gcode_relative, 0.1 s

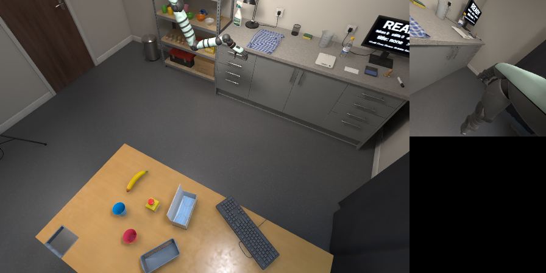R 579 156 188, 20 5 -98, 95 23 20, 96, tips 15 -12 123, 26 106 124, 5 106 125, -16 107 122, -40 102 103. Base. Camera 1215 -1636 1442, -30 51 -80, 87 50 0

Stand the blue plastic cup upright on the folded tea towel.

M100 (base) -12.4 -28.1 0.0
